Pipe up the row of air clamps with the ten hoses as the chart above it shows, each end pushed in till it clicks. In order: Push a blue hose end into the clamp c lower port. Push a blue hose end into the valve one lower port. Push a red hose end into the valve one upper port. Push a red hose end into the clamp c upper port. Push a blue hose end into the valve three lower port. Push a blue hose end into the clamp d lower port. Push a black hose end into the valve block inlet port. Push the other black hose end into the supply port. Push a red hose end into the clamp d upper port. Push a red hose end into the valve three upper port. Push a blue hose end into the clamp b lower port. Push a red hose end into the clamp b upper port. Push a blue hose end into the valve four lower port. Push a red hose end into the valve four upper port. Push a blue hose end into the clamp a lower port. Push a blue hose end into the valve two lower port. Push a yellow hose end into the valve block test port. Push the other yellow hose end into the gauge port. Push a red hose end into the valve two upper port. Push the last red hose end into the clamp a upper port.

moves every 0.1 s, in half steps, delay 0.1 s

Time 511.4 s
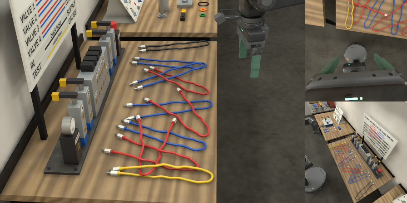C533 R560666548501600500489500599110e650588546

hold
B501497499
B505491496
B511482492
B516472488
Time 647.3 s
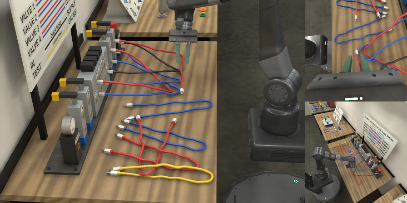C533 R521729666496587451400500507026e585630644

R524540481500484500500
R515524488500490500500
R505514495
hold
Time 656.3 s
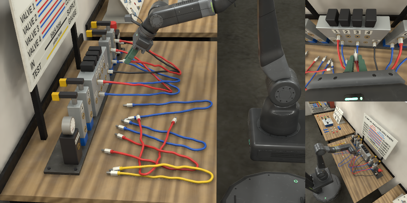C533 R460718655447584502504500600013e574633632

R446546501500518488500
R462526503501508494500
R476510505
R490500503
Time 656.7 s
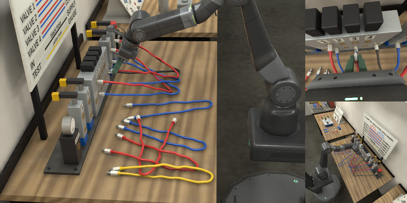C533 R451725655452587507513499599013e562638632

R496498501
hold
hold
hold
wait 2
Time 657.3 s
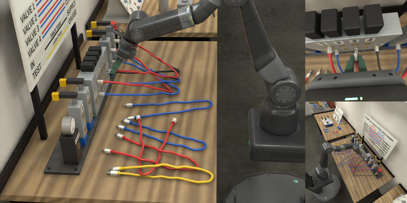C533 R450725656452587506512500599013e562638632

R504498501
hold
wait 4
R496498501
R492496499500500498500
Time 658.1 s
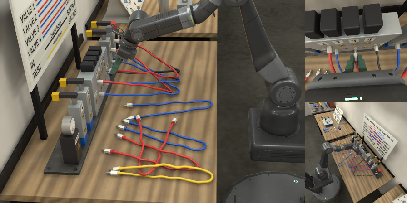C533 R450724656452587506512500599013e562638632

R492496499
R492496501
R490498501
R488502502
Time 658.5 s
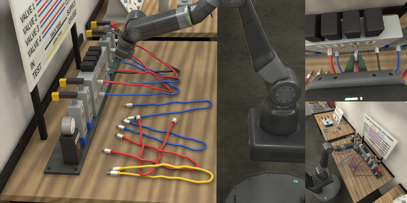C533 R448724656453588506512500599013e560639632

R486502502
R486498504
R482496504
R476496503
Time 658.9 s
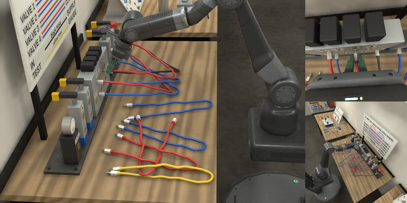C533 R445725656453588506512500599013e556641633

R478496503
R480496505
R484496504
hold
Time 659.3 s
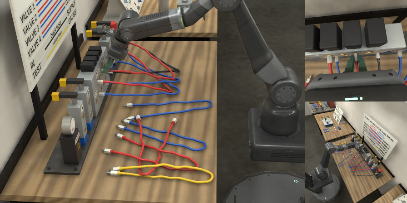C533 R442725656454589506512500599013e554642633

R486496504501502504500
hold
hold
R496498503
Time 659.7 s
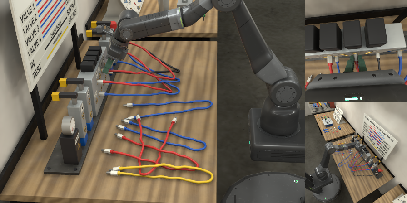C533 R442725656455589506513500599013e554642633

R504500501
R506500501501500504500
R504500501500500500514
R504500501500500498512
